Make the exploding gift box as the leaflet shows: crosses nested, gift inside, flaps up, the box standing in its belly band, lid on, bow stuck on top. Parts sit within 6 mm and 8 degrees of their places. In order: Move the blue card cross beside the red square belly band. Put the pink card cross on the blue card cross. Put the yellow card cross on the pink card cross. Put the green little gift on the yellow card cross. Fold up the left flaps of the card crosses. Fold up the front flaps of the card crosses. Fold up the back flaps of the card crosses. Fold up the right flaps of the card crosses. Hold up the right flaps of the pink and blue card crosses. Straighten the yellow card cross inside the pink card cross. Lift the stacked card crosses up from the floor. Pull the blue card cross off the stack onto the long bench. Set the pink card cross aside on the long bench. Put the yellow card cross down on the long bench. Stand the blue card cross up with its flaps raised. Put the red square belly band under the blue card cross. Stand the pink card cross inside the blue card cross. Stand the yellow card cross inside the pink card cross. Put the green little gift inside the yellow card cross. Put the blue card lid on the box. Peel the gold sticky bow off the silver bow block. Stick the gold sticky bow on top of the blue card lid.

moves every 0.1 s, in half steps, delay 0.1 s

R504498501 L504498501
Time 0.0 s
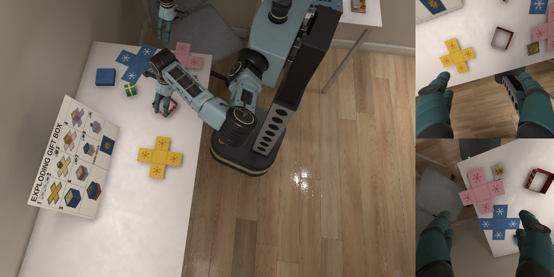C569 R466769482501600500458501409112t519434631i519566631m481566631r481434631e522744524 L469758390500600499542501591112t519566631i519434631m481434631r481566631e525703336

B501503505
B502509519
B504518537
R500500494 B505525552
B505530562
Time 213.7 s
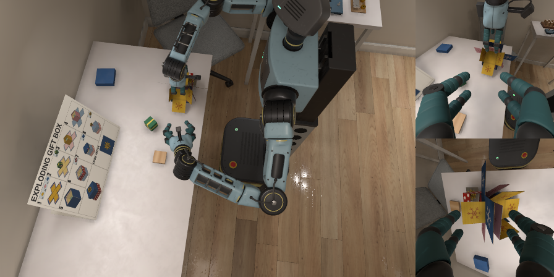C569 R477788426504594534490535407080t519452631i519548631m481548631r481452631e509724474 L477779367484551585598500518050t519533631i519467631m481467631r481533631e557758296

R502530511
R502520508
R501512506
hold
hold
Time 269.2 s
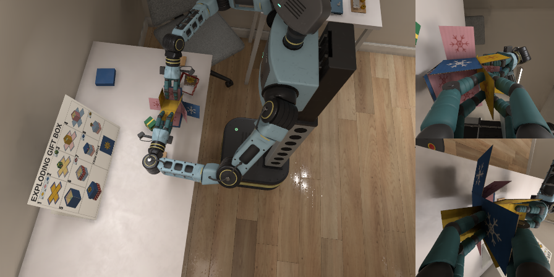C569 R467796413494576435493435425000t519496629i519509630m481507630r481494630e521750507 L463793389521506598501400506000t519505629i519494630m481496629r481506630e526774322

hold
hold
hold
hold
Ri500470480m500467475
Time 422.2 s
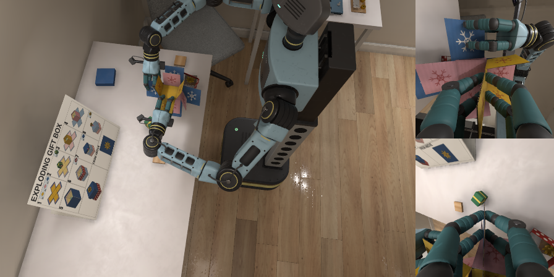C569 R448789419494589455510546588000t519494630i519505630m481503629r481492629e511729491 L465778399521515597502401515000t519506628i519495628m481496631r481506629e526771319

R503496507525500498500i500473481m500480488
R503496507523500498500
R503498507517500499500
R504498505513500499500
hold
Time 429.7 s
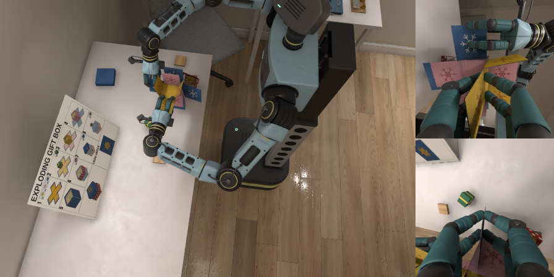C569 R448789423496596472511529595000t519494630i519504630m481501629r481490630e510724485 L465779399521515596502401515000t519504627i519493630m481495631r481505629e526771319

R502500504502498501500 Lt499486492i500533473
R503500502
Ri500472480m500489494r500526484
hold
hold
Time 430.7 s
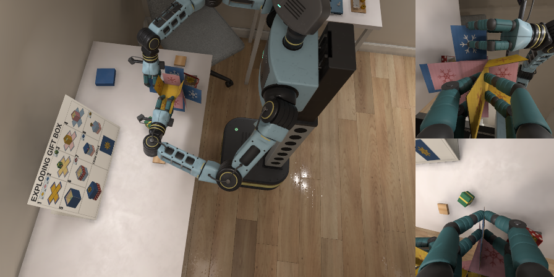C569 R448789423496596472511528595000t519494630i519505630m481502629r481490630e510724485 L465779400521515596501401515000t518504628i519494629m481495631r481505629e526771319

hold
hold
hold
hold
Rt499517491m501490495r500526485
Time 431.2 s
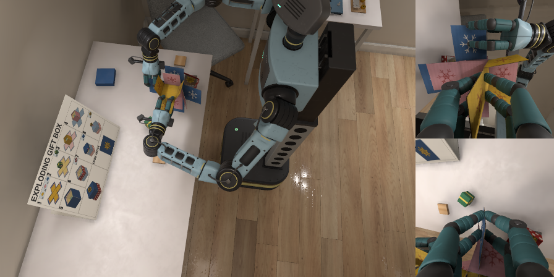C569 R448789423496596472511528595000t519495630i519505630m481502629r481490629e510724485 L465779399521515596501401515000t518504628i519494629m481495631r481506629e526771319

hold
Ri501471480m501488494
hold
hold
hold
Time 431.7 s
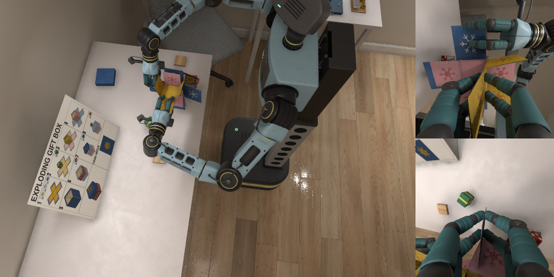C569 R448789423496596472511528595000t519495630i519505630m481502629r481491629e510724485 L465779399521516596502401516000t518505628i519494629m481495631r481506629e526771319

hold
Ri501470479m501488494
hold
hold
hold
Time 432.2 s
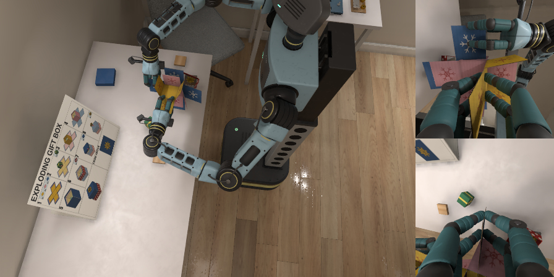C569 R448789423496596472511528595000t519495630i519505630m481502630r481491629e510724485 L465778399521515596502401515000t518505628i519494629m481495631r481506629e526771319

hold
hold
hold
hold
hold
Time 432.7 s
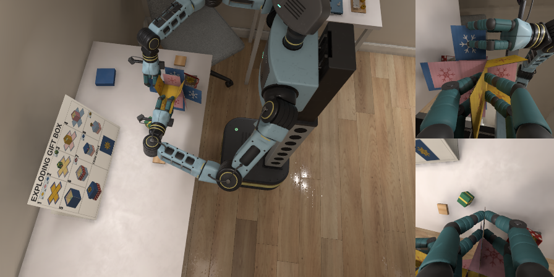C569 R448789423496596472511528595000t518495630i519506630m481502630r481490630e510724485 L465779399521515596502401515000t518505628i519494629m481495631r481506629e526771319

hold
hold
hold
hold
hold
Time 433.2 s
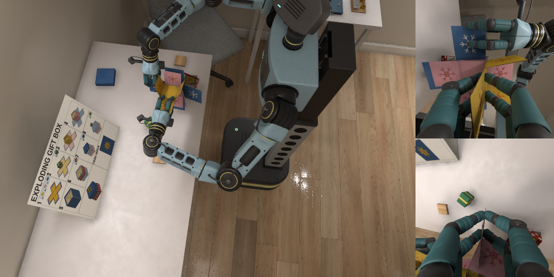C569 R448789423496596472511528595000t518495630i519506630m481502630r481491630e510724485 L465778399521515596502401516000t518505628i519494629m481496631r481506629e526771319

hold
hold
Lt501485492i499531475m499536470
hold
R504498501500500500500t500510495i500480488m500493496r500516492
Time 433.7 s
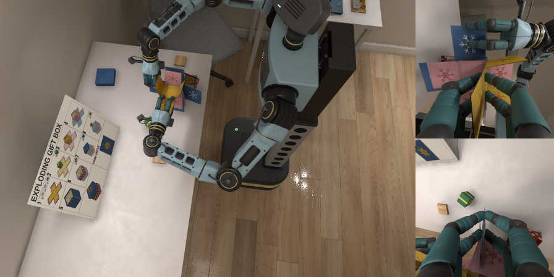C569 R448789423496596472511528595000t518495630i519506630m481502630r481490630e510724485 L465778399521515596502401515000t519505628i519494629m481496631r481506629e526771319

Rt500502499i500496498m500499499r500503499
R504496498500498500500t500498500i500502500m500501500r500498500
R503494499t500496500i500503500m500503500r500496500
R502494497t500492500i500508500m500511500r500492500
R502494497t500479500i500520500m500523501r500479500
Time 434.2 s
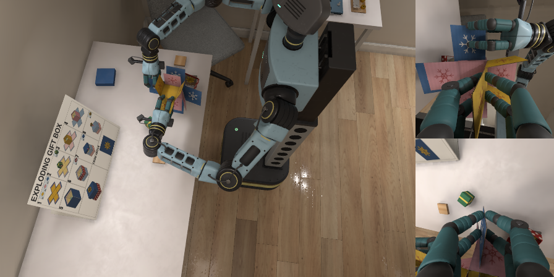C569 R448789422496596472511528595001t519491630i519509630m481504630r481486630e510724485 L465778399521515596502401515000t519505628i519495629m481495631r481506629e526771319

R502494497t500481501m500521501
Ri500513500
Rt500496500m500507500r500499500
Rr500503500
hold
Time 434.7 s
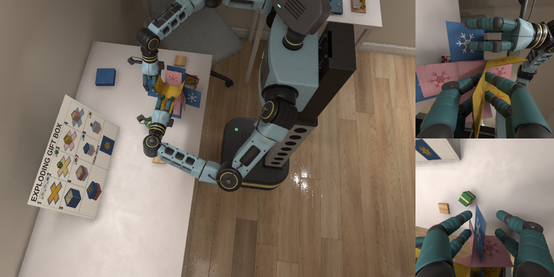C569 R448788422496596472511528595040t519472631i519527631m481527631r481469631e510723484 L465778399521515597502401515000t519505628i519495628m481495631r481506629e526771319

Rm500501500 Li499530476r499467474
hold
hold
R504488505
R506476509
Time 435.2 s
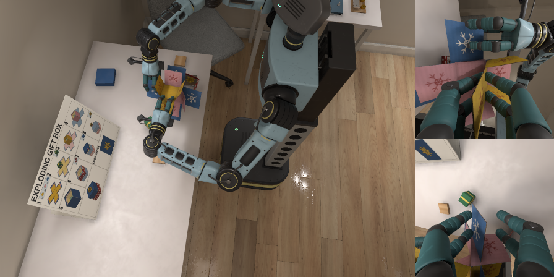C569 R448788422496596472511528595040t519472631i519528631m481528631r481471631e510723484 L465778399521515597502401515000t519506628i519495628m481495631r481506629e526771319

R505458515
R505446522
R502444530497500501500 Lt500484491i500530477
R498452539493500500500
R494464549487498501500
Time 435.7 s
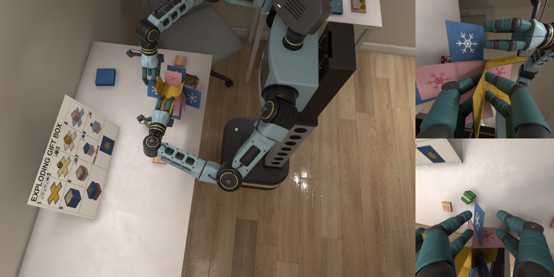C569 R448780425496596472511529595040t519472631i519528631m481528631r481471631e511720487 L465778399521515597502401515000t519506628i519495628m481495631r481506629e526771319

R489474560483498501500
R489484560480498501500
R490488556483500501500
R493490543487500501500e509508530
R495492533490500501500
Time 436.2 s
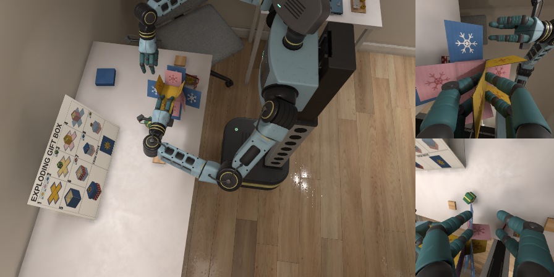C569 R446775436495592461510540591040t519472631i519528631m481528631r481471631e513721497 L465778399521515597502401515000t519506628i519495628m481495631r481506629e526771319

hold
R501498510 Li500529478
hold
hold
hold
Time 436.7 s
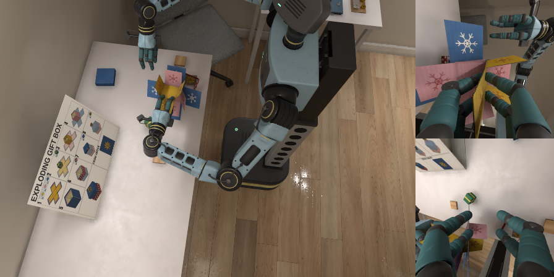C569 R445774439495590458509543590040t519472631i519528631m481528631r481471631e514721501 L465778399521515597502401515000t519506628i519495628m481495631r481506629e526770319

hold
hold
hold
hold
L504500501496500502500
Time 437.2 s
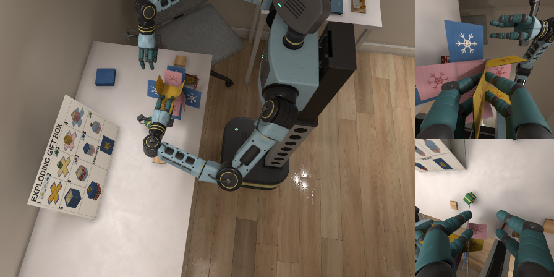C569 R445774439495590458509543590040t519472631i519528631m481528631r481471631e514721501 L465778399521515597502401515000t519506628i519495628m481496631r481506629e526770319

L507500500492500502500
L509500501486500503500
L512502500482498502500
L512502500479498503500
L512504500479498503500
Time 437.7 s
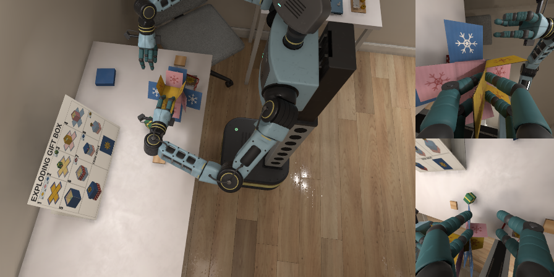C569 R445774439495590458509543590040t519472631i519528631m481528631r481471631e514721501 L466779399520523595503403523000t519506628i519495628m481496631r481506629e526769317

L512502500479500503500
L513502499476500504500
L513502499476500504500
L513502499476498504500t499483490i500528479
L513502499478498505500
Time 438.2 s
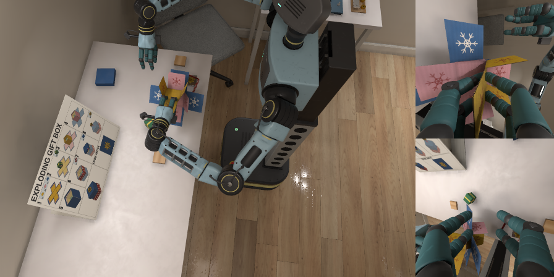C569 R445774439495590458509543590040t519472631i519528631m481528631r481471631e514721500 L468780399519539590505408538000t519506628i519495628m481496631r481506629e526765314

L513502499478500505500
L514502500479500503500
L513502502477500502500
L513502502477498502500
L513502502476500504500
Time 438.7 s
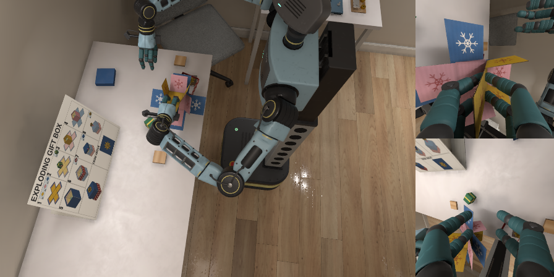C569 R445774439495590458509543590040t519472631i519528631m481528631r481471631e514721500 L470781398517553583507415552000t518506628i519495628m481495631r481506629e525762311

L512502500476500504500
L512502500476500504500
L512502500478498505500
L513502499479498503500
L513502499479498503500
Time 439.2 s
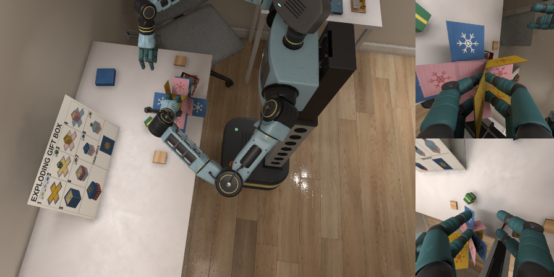C569 R445774439495590458509543590040t519472631i519528631m481528631r481471631e514721500 L472783398515566574508425566000t518506628i519495628m481495631r481506629e524758310

L514502500477500502500
L513504502476500504500
L513502502476500504500
L512502500479498503500i500528480m500536469
L510502499482498502500
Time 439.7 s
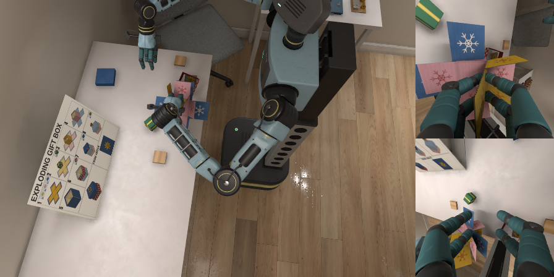C569 R445774439495590458509543590040t519472631i519528631m481528631r481471631e514721500 L474784398513577562509437577000t518506628i519495628m481495631r481506629e522756311

L507502500486500503500
L507502500489500502500
L506500502
hold
hold
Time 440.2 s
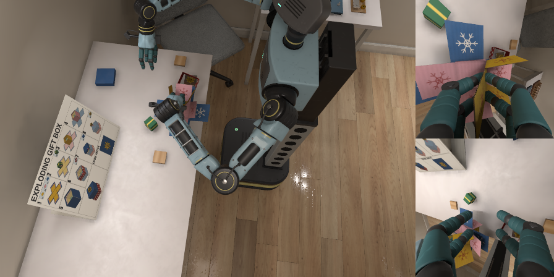C569 R445774439495590458509543590040t519472631i519528631m481528631r481471631e514721500 L475784398512582555509444582000t518505628i519495628m481496631r481506629e520755311

hold
hold
hold
hold
hold
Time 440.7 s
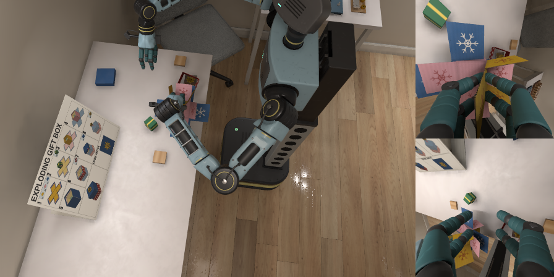C569 R445774439495590458509543590040t519472631i519528631m481528631r481471631e514721501 L475784398512583555509444582000t518505628i519495628m481496631r481506629e520755311

Lt501483490i500527481r500467473
hold
hold
hold
hold
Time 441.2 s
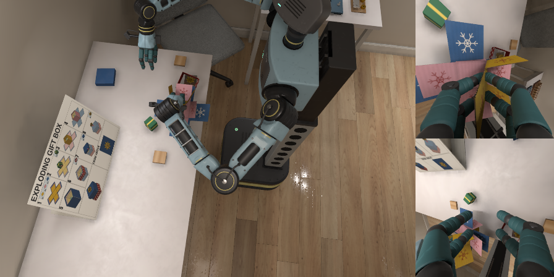C569 R445774439495590458509543590040t519472631i519528631m481528631r481471631e514721501 L475784398512583555509444582000t519505628i519495628m481496631r481505629e520755311

hold
hold
hold
hold
hold
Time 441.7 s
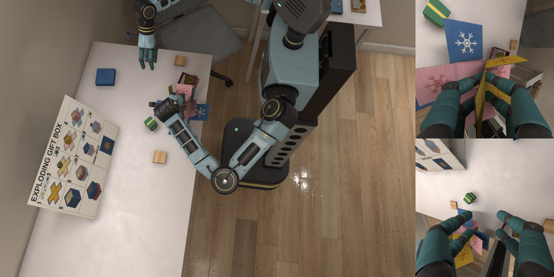C569 R445774439495590458509543590040t519472631i519528631m481528631r481471631e514721501 L475784398512583555509444582000t519505628i519495628m481496631r481505629e520755311

hold
hold
hold
hold
hold
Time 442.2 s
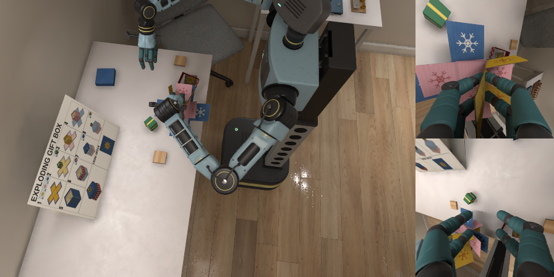C569 R445774439495590458509543590040t519472631i519528631m481528631r481471631e514721501 L475784398512583555509444582000t519505628i519495628m481496631r481505629e520755311

hold
hold
hold
hold
hold
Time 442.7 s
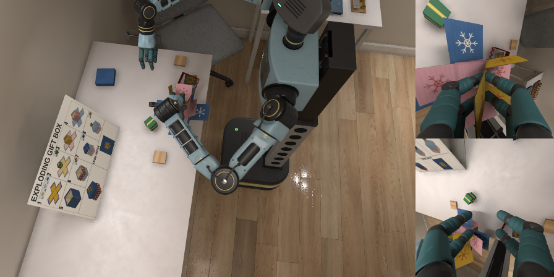C569 R445774439495590458509543590040t519472631i519528631m481528631r481471631e514721501 L475784398512583555509444582000t519505628i519495628m481496631r481505629e520755311

hold
Li500527482m500537469
hold
hold
hold
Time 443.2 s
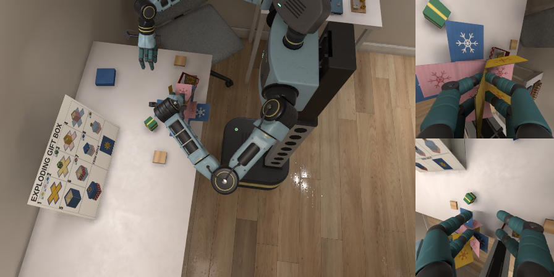C569 R445774439495590458509543590040t519472631i519528631m481528631r481471631e514721501 L475784398512583555509444582000t519505628i519495629m481496631r481505629e520755311

hold
hold
hold
hold
hold
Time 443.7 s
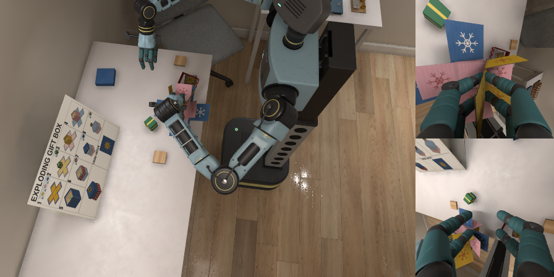C569 R445774439495590458509543590040t519472631i519528631m481528631r481471631e514721501 L475784398512583555509444582000t519505628i519495629m481496631r481505629e520755311

hold
hold
hold
hold
hold
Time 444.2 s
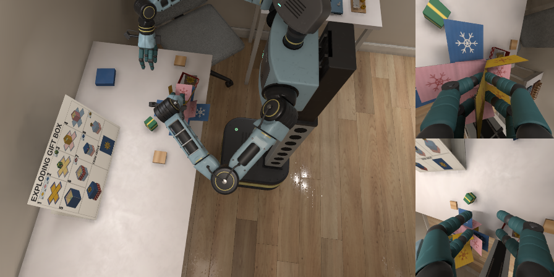C569 R445774439495590458509543590040t519472631i519528631m481528631r481471631e514721501 L475784398512583555509444582000t519505628i519495629m481496631r481505629e520755311

hold
Lr500466473
hold
hold
Lt499483490
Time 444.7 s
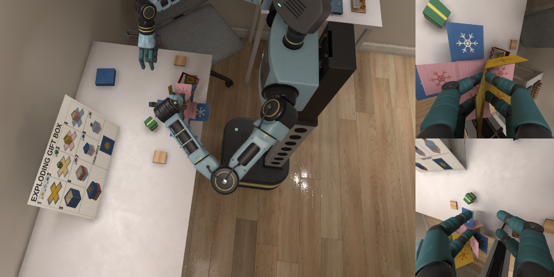C569 R445774439495590458509543590040t519472631i519528631m481528631r481471631e514721501 L475784398512583555509444582000t519505628i519495629m481496631r481505629e520755311

hold
hold
hold
hold
hold
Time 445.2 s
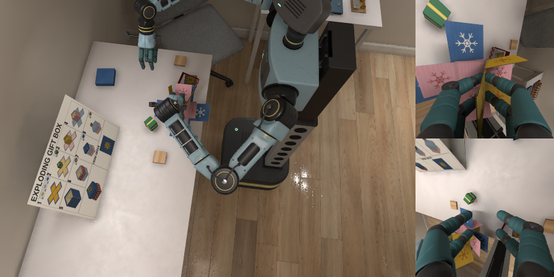C569 R445774439495590458509543590040t519472631i519528631m481528631r481471631e514721501 L475784398512583555509444582000t519505628i519495629m481496631r481505629e520755311

hold
hold
hold
hold
hold
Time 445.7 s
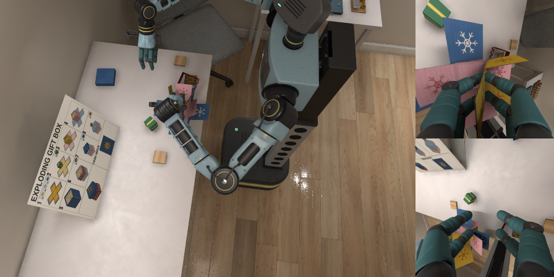C569 R445774439495590458509543590040t519472631i519528631m481528631r481471631e514721501 L475784398512583555509444582000t519505628i519495629m481496631r481505629e520755311

Li500526483
hold
hold
hold
hold
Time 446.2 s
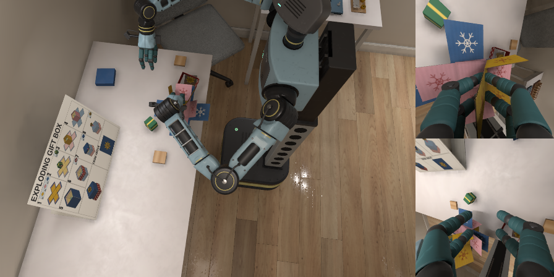C569 R445774439495590458509543590040t519472631i519528631m481528631r481471631e514721501 L475784398512583555509444582000t518505628i519495629m481496631r481505629e520755311

hold
hold
hold
hold
hold
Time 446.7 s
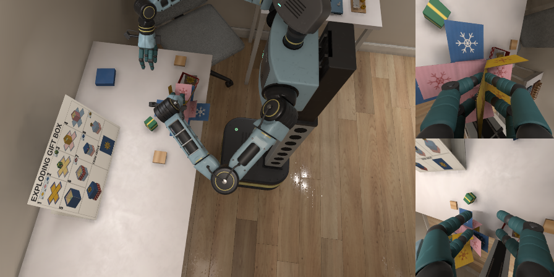C569 R445774439495590458509543590040t519472631i519528631m481528631r481471631e514721501 L475784398512583555509444582000t518505628i519495629m481496631r481505629e520755311

hold
hold
hold
hold
hold
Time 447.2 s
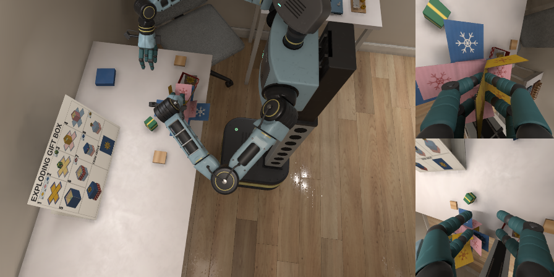C569 R445774439495590458509543590040t519472631i519528631m481528631r481471631e514721501 L475784398512583555509444582000t518505628i519495629m481496631r481505629e520755311

hold
hold
hold
hold
hold
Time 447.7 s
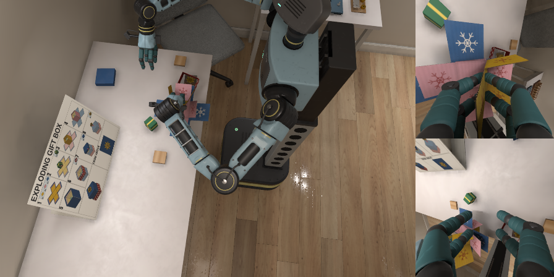C569 R445774439495590458509543590040t519472631i519528631m481528631r481471631e514721501 L475784398512583555509444582000t518505628i519495629m481495631r481505629e520755311

hold
hold
hold
hold
hold
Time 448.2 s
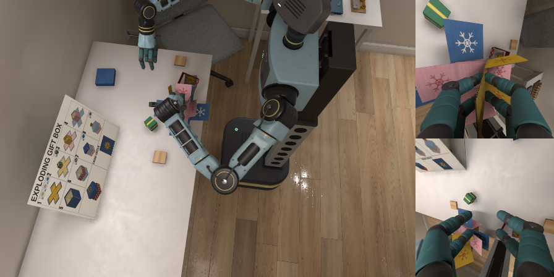C569 R445774439495590458509543590040t519472631i519528631m481528631r481471631e514721501 L475784398512583555509444582000t518505628i519495629m481495631r481505629e520755311

hold
hold
hold
hold
hold
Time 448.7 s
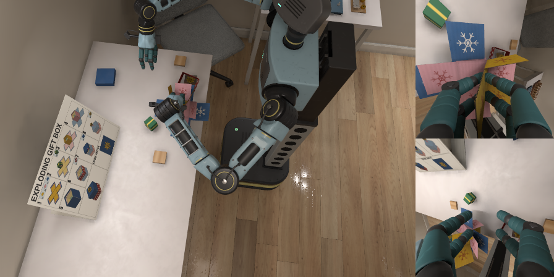C569 R445774439495590458509543590040t519472631i519528631m481528631r481471631e514721501 L475784398512583555509444582000t518505628i519495629m481496631r481505629e520755311

Lt501483490m500537468
hold
hold
hold
hold
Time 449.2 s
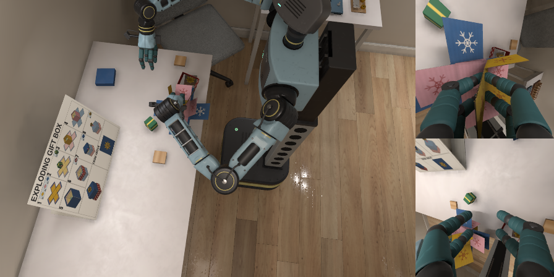C569 R445774439495590458509543590040t519472631i519528631m481528631r481471631e514721501 L475784398512583555509444582000t519505628i519494629m481496631r481505629e520755311

hold
hold
hold
hold
hold
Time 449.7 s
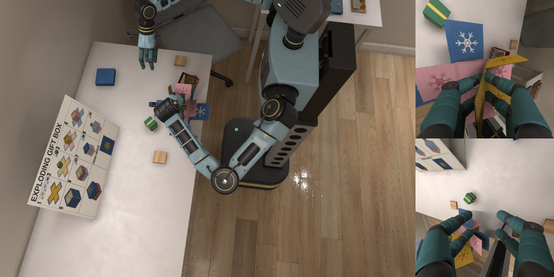C569 R445774439495590458509543590040t519472631i519528631m481528631r481471631e514721501 L475784398512583555509444582000t519505628i519494629m481496631r481505629e520755311

hold
hold
hold
hold
hold
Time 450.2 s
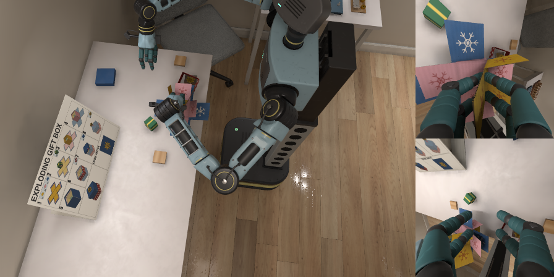C569 R445774439495590458509543590040t519472631i519528631m481528631r481471631e514721501 L475784398512583555509444582000t519504628i519494629m481496631r481505629e520755311

hold
hold
hold
hold
hold
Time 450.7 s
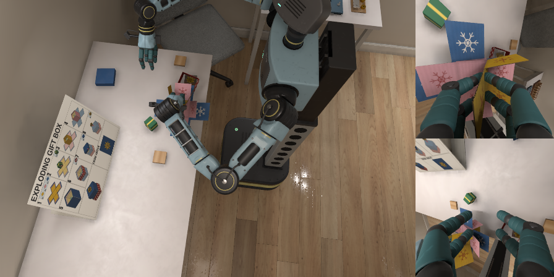C569 R445774439495590458509543590040t519472631i519528631m481528631r481471631e514721501 L475784398512583555509444582000t519504628i519494629m481496631r481505629e520755311

hold
Lt499484491i500527482m500537467r500466472
hold
hold
hold
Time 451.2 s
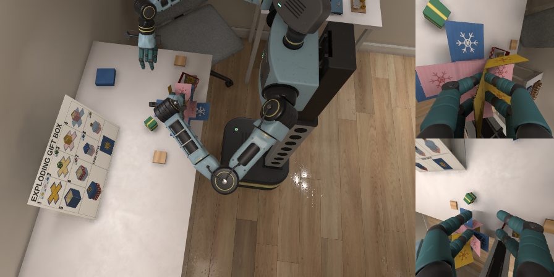C569 R445774439495590458509543590040t519472631i519528631m481528631r481471631e514721501 L475784398512583555509444582000t519504628i519494629m481496631r481505629e520755311

hold
hold
hold
hold
hold
